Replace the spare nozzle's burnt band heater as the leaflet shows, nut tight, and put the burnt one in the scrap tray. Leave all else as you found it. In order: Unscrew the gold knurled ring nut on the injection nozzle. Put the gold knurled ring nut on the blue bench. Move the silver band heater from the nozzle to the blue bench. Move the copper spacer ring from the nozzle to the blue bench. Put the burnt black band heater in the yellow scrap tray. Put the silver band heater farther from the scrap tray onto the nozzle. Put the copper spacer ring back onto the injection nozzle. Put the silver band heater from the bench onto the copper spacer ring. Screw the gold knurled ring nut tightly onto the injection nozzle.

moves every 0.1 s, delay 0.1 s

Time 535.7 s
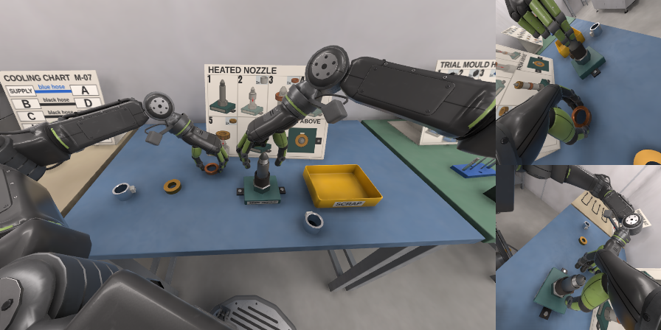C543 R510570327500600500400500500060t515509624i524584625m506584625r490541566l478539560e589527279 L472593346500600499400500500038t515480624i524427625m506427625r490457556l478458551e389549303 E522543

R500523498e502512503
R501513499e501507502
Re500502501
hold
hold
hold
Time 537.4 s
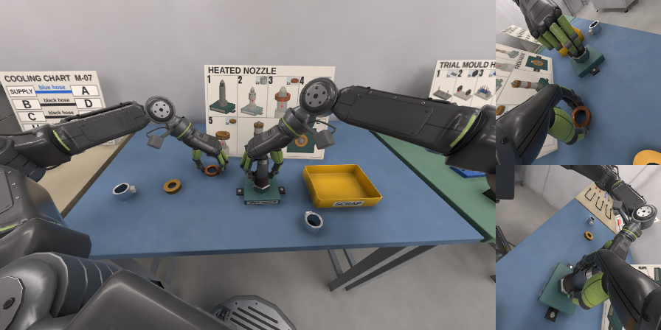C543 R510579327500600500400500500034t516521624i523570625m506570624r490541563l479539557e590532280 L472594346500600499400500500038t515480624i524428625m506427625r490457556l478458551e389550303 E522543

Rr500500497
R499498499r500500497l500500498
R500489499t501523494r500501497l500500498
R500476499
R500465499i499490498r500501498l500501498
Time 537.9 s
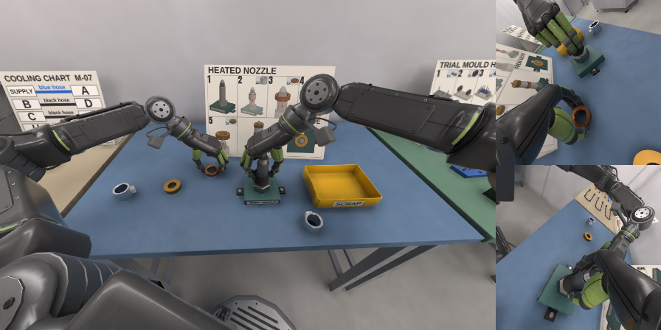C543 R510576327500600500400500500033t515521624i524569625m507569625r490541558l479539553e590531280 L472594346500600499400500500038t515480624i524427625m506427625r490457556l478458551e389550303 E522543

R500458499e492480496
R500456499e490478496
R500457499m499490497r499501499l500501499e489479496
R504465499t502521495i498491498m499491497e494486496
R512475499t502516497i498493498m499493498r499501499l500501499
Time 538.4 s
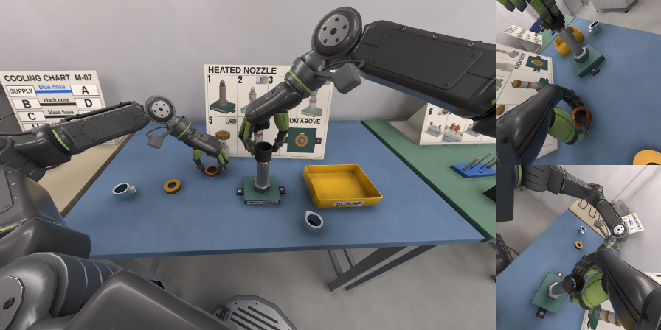C543 R510555327500600500400500500033t515521624i524569625m506570625r490542556l478541551e586521278 L472594346501600499400501500038t515480624i524427626m506427625r490457556l478458551e389550303 E522543

R525487500t502518496i498492498m500492497
R539497500t502520495i499491497m500491497l500501500
R547506500t502523494i499489497m500490496e527508488
R550511500e528510486
R549517499m499490497e528513485
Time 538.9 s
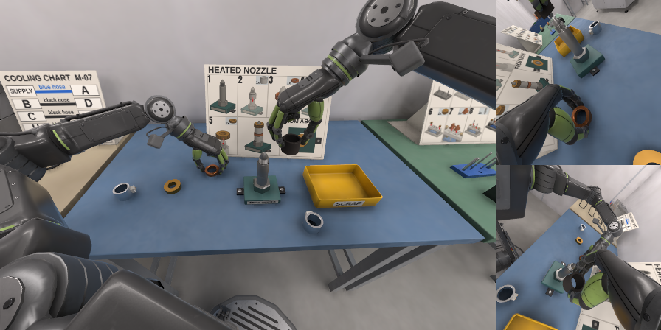C543 R528552327500600500400500500033t515521624i524569625m506569625r489543556l478542551e594522274 L472594346500600499400500500038t515480624i524427626m506427625r490457556l478458551e389550303 E522543

R548521500
R547523500
R546524500 Lt501478495i497513497m500510497
R545524499e519515487
R545525500e517514487
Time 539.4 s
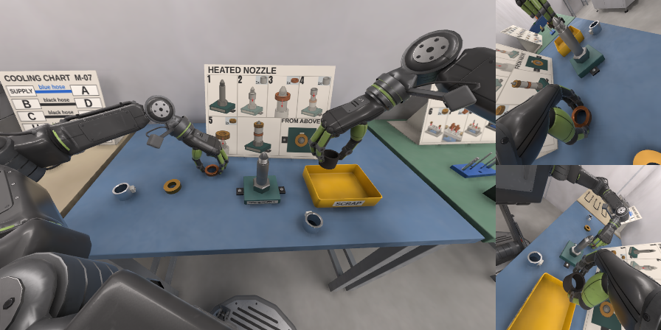C543 R554565327500600500400500500033t515521624i524569625m506570625r489543556l478542551e608531266 L472594346501600499400501500038t515480624i524427625m506427625r490457556l478458551e389550303 E522543

R537522499e513513490
R526518499e509511493
R514510499e505506495
R505503499
hold
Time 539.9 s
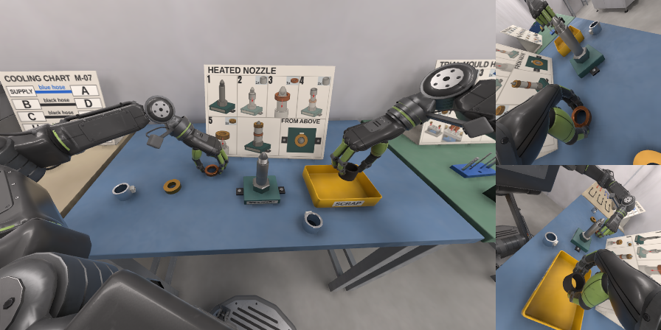C543 R568574327500600500400500500033t515521624i524569625m506570625r489543556l478542551e614537261 L472594346500600499400500500038t515481624i523427625m506427625r490457556l478458551e389550303 E522543

hold
R500499500
hold
R500503499
R500513498
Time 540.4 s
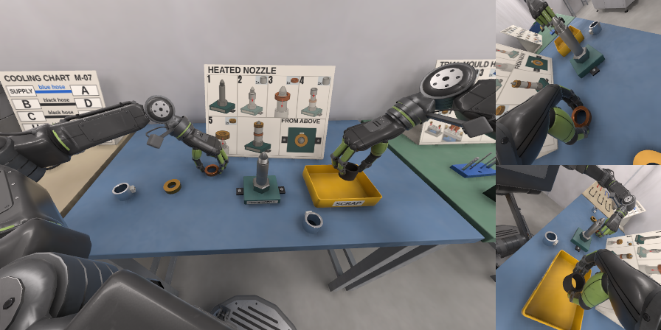C543 R568575328500600500400500500033t515521624i524569625m506570625r489543556l478542551e614537262 L472594346500600499400500500038t515481624i523427625m506427625r490457556l478458551e389550303 E522543

R500523499
R500528499
R501526499e503511499 Lt500477494i499512497
R501520499e502507499
R500512499
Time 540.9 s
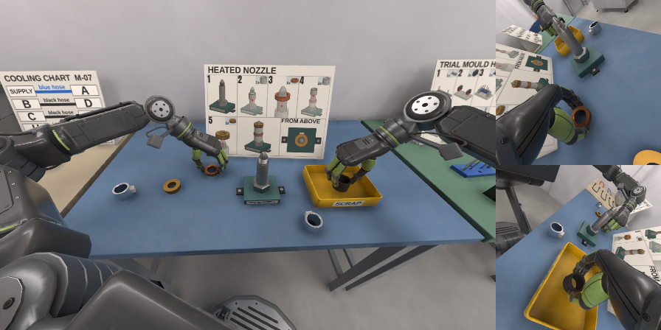C543 R568588328501600500400501500033t515521624i524569625m506570625r489543556l478542551e615543261 L472594346500600499400500500038t515481624i523427625m506427625r490457556l478458551e389550303 E522543

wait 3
Rt501515497i499493499m500493498
Rt500503500i500498500m500498500
R500499499t500498500i500501500m500501500
R500498499t500497500i500504500m500504500
R500488499t500494500i500508500m500508500r500500501l500500501
R500476499t500489500i500513500m500514500r500500503l501498503
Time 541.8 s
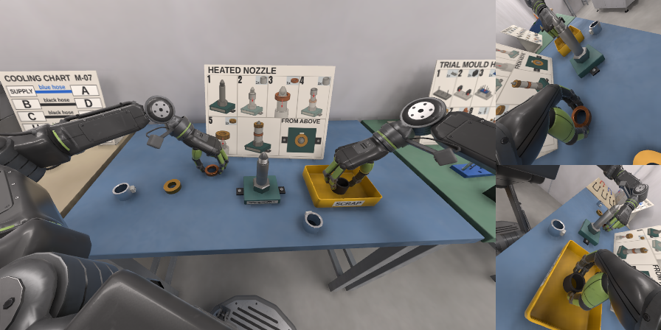C543 R568589327501600500400501500039t515518624i524572625m506572625r489543556l478542551e616544261 L472594346500600500400500500038t515480624i524427625m506427625r490457556l478458551e389550303 E522543

R499469498t500492500m500510500r500499503l501497504
R497470496t500496500r500498506l500499504e498485498
R491479490m501501500r500499504l500499503e501487494
R484489483r500500504
R477496475r500500502l501500502
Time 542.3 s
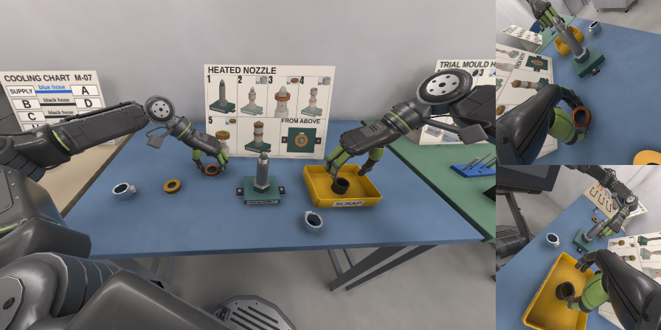C543 R565576325500600500400500500060t515509624i524584625m506584625r490541562l478539556e615537260 L472594346500600500400500500038t515480624i524427625m506427625r490457556l478458551e389550303 E522543

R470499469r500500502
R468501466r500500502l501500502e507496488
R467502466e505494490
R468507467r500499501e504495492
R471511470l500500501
